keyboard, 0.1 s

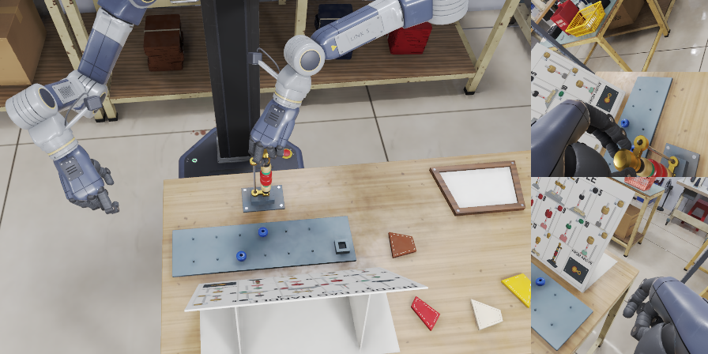R -311 897 548, 32 94 12, 35 0 -94, 28, tips 16 17 107, 16 76 108, 6 44 74, -10 40 66, -22 39 59. L 2 905 665, 1 100 1, 57 -1 82, 17, tips 16 -31 124, 24 -63 125, 6 -63 125, -10 -41 57, -21 -41 52. Base. Camera 1101, 0 83 55, 100 0 0

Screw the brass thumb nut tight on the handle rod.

L> r1 s1 e7 x15 thumb 0 1 1 index 1 -1 1 ring -1 -1 0
